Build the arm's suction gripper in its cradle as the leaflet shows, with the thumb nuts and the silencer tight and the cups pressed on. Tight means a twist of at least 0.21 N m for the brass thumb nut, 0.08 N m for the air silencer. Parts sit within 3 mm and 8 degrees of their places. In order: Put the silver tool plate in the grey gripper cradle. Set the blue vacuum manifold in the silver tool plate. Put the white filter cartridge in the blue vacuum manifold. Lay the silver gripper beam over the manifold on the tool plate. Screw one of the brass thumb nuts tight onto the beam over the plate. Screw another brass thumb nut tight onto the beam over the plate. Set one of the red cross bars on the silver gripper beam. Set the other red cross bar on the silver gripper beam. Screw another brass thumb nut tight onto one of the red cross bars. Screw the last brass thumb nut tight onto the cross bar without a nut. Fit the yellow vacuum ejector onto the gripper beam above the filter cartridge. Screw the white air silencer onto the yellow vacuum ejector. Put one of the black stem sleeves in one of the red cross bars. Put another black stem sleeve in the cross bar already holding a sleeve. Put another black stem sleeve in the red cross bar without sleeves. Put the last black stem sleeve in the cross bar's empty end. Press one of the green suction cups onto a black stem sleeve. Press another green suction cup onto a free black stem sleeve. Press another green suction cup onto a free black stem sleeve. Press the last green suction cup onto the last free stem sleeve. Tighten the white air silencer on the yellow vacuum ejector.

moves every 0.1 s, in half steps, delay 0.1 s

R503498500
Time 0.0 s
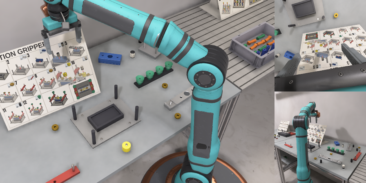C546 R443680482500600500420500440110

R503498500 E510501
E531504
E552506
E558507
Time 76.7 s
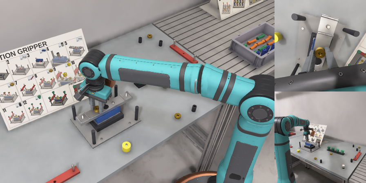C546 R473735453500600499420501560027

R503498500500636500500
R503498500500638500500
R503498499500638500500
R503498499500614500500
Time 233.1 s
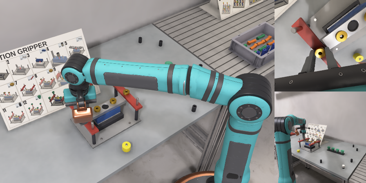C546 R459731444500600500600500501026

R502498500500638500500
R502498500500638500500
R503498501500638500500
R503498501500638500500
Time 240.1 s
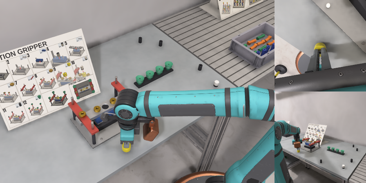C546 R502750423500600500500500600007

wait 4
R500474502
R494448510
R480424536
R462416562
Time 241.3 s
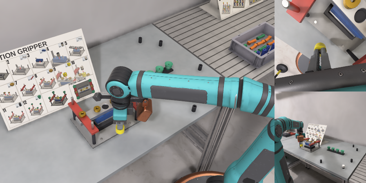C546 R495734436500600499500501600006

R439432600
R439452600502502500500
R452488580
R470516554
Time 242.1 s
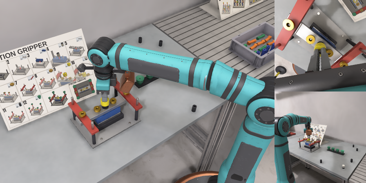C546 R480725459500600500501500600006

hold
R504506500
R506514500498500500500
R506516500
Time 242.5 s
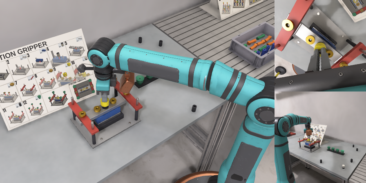C546 R480726459500600500501500600006

R504514500
R502510498
R502510498
R502510498
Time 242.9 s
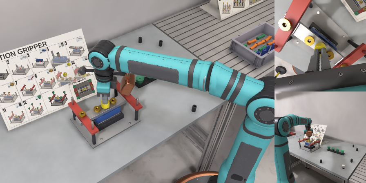C546 R480729459500600499501501600006

R502512500
R502512500
R502516500
R502520500
R502524500
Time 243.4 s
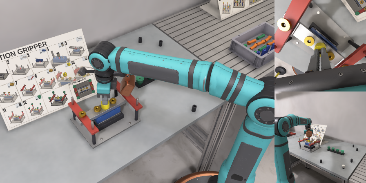C546 R480730459499600500501500600006

R502524500
R502522498
R502508498
R502496498
R502494498
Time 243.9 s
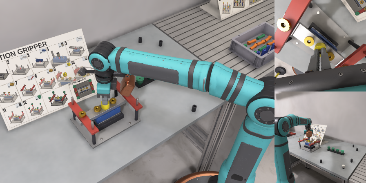C546 R480730459500600500501500600006

hold
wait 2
R502494500500500500512
hold
hold
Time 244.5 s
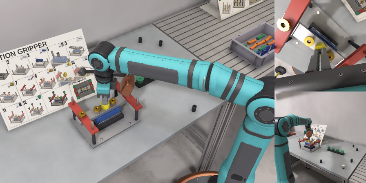C546 R480730459500600500502500600010

hold
hold
hold
R508474500500498500500
R518454506500492500500
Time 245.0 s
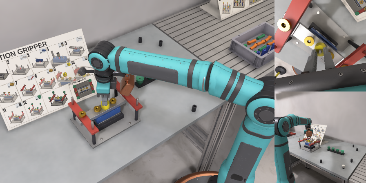C546 R480729459500600500501500600018

R546446517500480500500
R576454532500466500500
R599466543500458500500
R609472545500454500500
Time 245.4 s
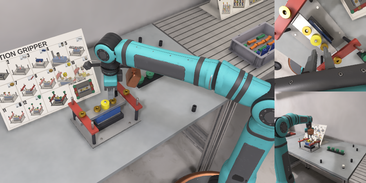C546 R490721464500600499486501599018

R609476546502452500500
R609482546502450500500
R609496548502450501500
R611510547501452498500
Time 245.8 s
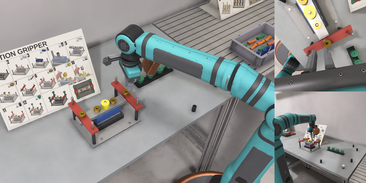C546 R506718470499600499462500592018

R610520548501452498500
R610524546501452498500
R609526545501452498500
R608528545503452500500
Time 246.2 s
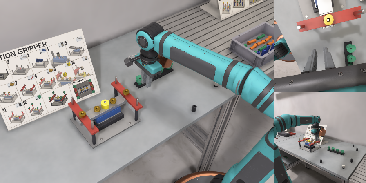C546 R523722478500600499438501578018

R607528547503452500500
R608528547501452499500
R608528546501452499500
R608528545502452499500
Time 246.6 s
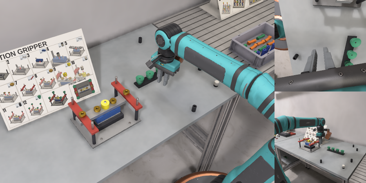C546 R543727487500600499417500556018

R608528546502452499500
R607528547502452499500
R608528548502452499500
R609528547502452499500
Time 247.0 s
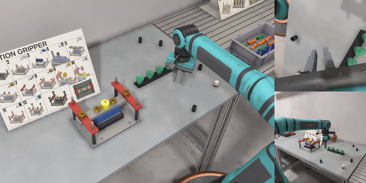C546 R558731494499600499406500534018

R610530547501452497500
R608530545501452498500
R608528546502450498500
R609528545502450498520
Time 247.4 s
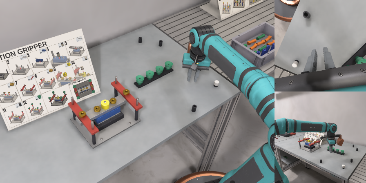C546 R576736502499600499400499507018

R610528546502452498500
R608528546502452498500
R608528546502452498500
R606528545502452498500
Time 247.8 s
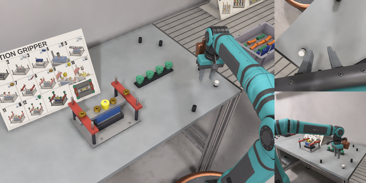C546 R596741510500600500403500476038

R590524537500460498500
R568518529501470498500
R541510516501482498500
R521504507
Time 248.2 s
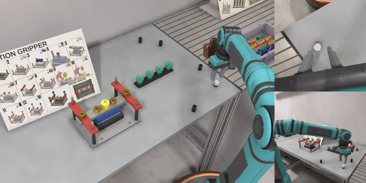C546 R608745516500600500409500458038

hold
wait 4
R499498497
R497498496
hold
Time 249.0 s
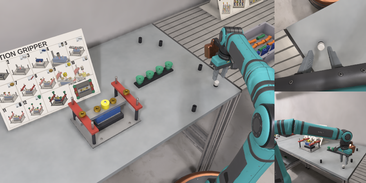C546 R609745516500600500410500456038

hold
hold
R499516497
R499532497
R499546497
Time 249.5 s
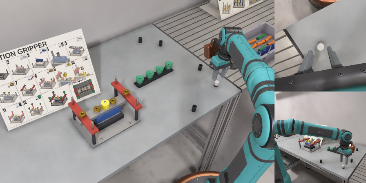C546 R609746516500600500410500456038

R501546498
R499536497
R501524498
hold
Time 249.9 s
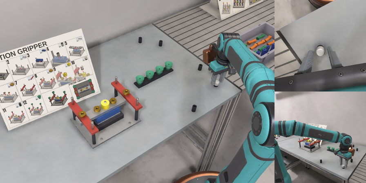C546 R609754516500600500410500456038

hold
hold
R499498497499500502476
hold
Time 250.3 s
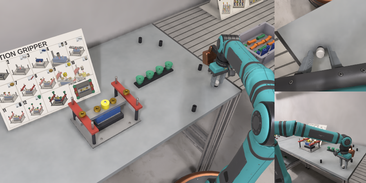C546 R609755516500600500410500456038

hold
hold
hold
R501498498501500498492
hold
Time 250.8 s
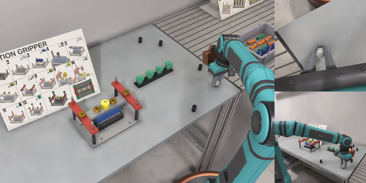C546 R609755516500600500410499456021

hold
hold
R495474496502498501500
R487452491502494501500
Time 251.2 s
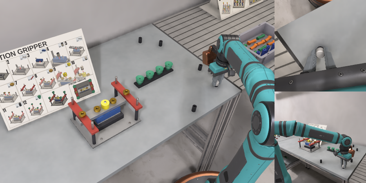C546 R609755516500600500410500456021

R459442480500482500500
R429448467500468500500
R407460457499458502500
R398466453499454502500
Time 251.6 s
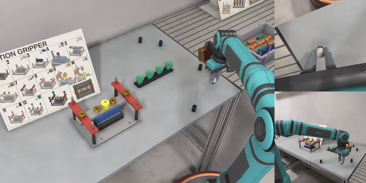C546 R601747513501600500416501446021

R396468450499454502500
R395468449499454502500
R394468450499452501500
R395468451500452503500
